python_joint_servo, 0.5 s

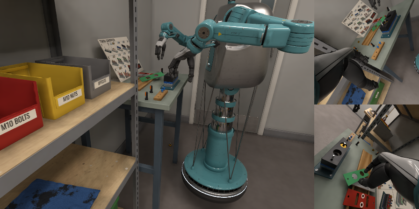R joints 49 41 -38 114 73 -81 -14, 446 -143 1002, 0 0 -100, 41 91 0, 12, tips 15 28 124, 15 66 125, 6 44 74. L joints 115 119 -112 136 93 -58 -22, 289 378 1003, 0 0 -100, -80 60 0, 70, tips 15 -4 124, 21 -89 125, 4 -89 125. Torso joints 341. Base. Camera 289 1226 1210, 11 -92 -37, -99 -13 3
right.servo_j([0.859, 0.719, -0.664, 1.994, 1.269, -1.408, -0.238])
right.gripper.move(0.012)
right.move_thumb(0.015, 0.028, 0.124)
right.move_index(0.015, 0.066, 0.125)
right.move_middle(0.006, 0.044, 0.074)
left.servo_j([2.000, 2.081, -1.961, 2.380, 1.619, -1.006, -0.382])
left.gripper.move(0.070)
left.move_thumb(0.015, -0.004, 0.124)
left.move_index(0.021, -0.089, 0.125)
left.move_middle(0.004, -0.089, 0.125)
torso.move(0.341)
base.move(0.000, 0.000, 0.000)

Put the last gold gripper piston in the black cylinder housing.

right.servo_j([0.844, 0.775, -0.636, 1.985, 1.449, -1.445, -0.484])
right.move_thumb(0.016, 0.028, 0.124)
left.move_thumb(0.015, -0.005, 0.124)
left.move_middle(0.004, -0.090, 0.125)
